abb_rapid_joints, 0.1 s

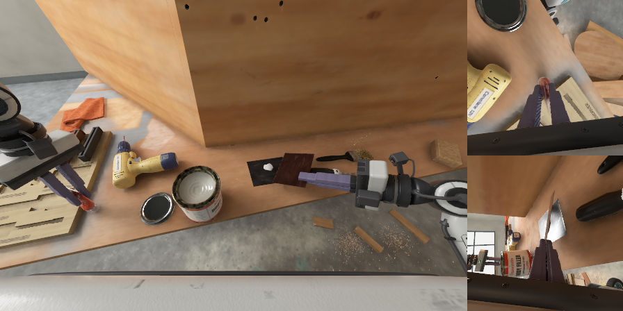R joints -21 39 21 128 -85 69 38, 374 -203 973, 42 79 -45, -21 -40 -89, 0. L joints 119 82 -121 119 96 -98 -72, 313 403 976, -19 6 -98, -93 30 20, 15. Torso joints 401. Base. Head 0 52. Camera 145 0 1364, 62 0 -78, 0 -100 0
T_ROB_R: MoveAbsJ [-21.3,38.7,21.4,128.2,-85.3,69.1,38.1], vmax, fine, tool0;
T_ROB_R: g_MoveTo 0.1;
T_ROB_L: MoveAbsJ [119.2,81.7,-120.7,118.6,96.2,-97.7,-71.8], vmax, fine, tool0;
T_ROB_L: g_MoveTo 15.3;
Set_torso [401.3];
Set_base [0.0,0.0,0.0];
Set_head [0.0,51.6];

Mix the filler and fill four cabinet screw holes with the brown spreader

T_ROB_R: MoveAbsJ [-21.1,38.8,21.4,128.4,-85.2,69.2,38.3], vmax, fine, tool0;
T_ROB_R: g_MoveTo 0.0;
T_ROB_L: MoveAbsJ [119.0,81.9,-120.8,118.6,96.0,-97.5,-71.9], vmax, fine, tool0;
T_ROB_L: g_MoveTo 10.8;
Set_base [-0.1,0.0,0.0];
